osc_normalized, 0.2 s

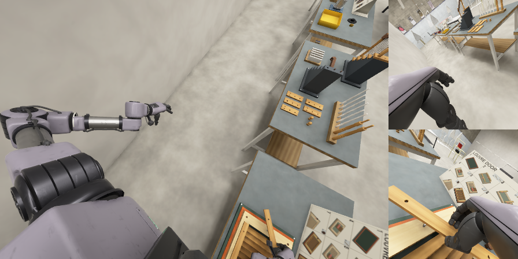R 274 -473 84, 1 0 -100, 68 -73 1, 23, tips 14 26 125, 22 64 125, 5 64 125, -12 43 56, -28 40 51. L 361 437 260, 0 0 -100, -100 0 0, 96, tips 15 12 123, 26 -105 124, 5 -106 125, -16 -106 122, -40 -102 103. Base. Camera 204 40 954, 30 27 -92, 67 -74 0

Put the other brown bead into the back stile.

[-0.203, -0.168, 0.000, -0.006, 0.008, -0.232, 0.83, 0.000, 0.000, 0.000, 0.000, 0.000, 0.000, 0.000, 0.000, 0.000, 0.000, 0.000, 0.000, 0.000, 0.000, 0.000, 0.000, 0.000, 0.000, 0.000, 0.000, 0.000, -1.00, 0.000, 0.000, 0.000, 0.000, 0.000, 0.000, 0.000, 0.000, 0.000, 0.000, 0.000, 0.000, 0.000, 0.000, 0.000, 0.000, 0.000, 0.000]
